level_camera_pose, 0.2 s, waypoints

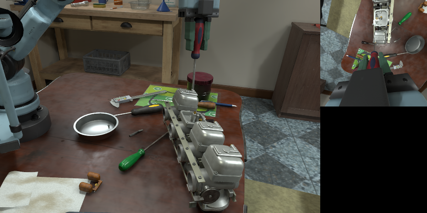R 104 167 661, 2 99 -16, -93 -4 -35, 32. Camera 424, 1 48 88, 100 -3 0
R526542415502599484407496465032

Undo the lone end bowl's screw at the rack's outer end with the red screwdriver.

R526542415501598481425513565022
